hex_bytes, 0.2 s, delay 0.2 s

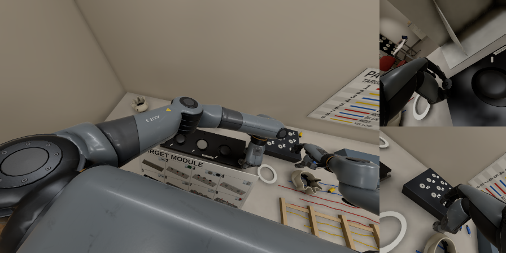R 499 578 196, -1 100 0, 27 0 96, 52, tips 17 12 124, 27 81 124, 6 81 125, -13 40 67. L 269 627 192, 0 100 0, 19 0 98, 12, tips 19 -26 123, 25 -65 125, 6 -45 64, -14 -43 56. Base. Head 17 57. Camera 684, 0 84 54, 100 0 0

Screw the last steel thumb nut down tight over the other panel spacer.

8008008008008008007698008008008008008008008008008008008007DD7EE80A8027F47D2FFF800800800800800800800800800800800800800800800800800
